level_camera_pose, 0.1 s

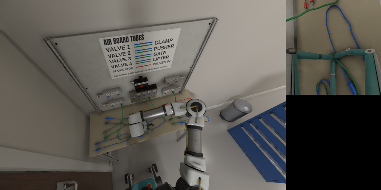R 28 877 349, 24 84 49, -36 55 -76, 8, tips 0 -8 164, 11 4 168, -12 5 168. Base. Head -16 53. Camera 866, 0 80 59, 100 0 0
R507719337524584549464555424008t500500500i500500500m500500500 B500500500 E500500

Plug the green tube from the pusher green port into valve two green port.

R507720337524584549464555424000t500503499i490496494m510496494
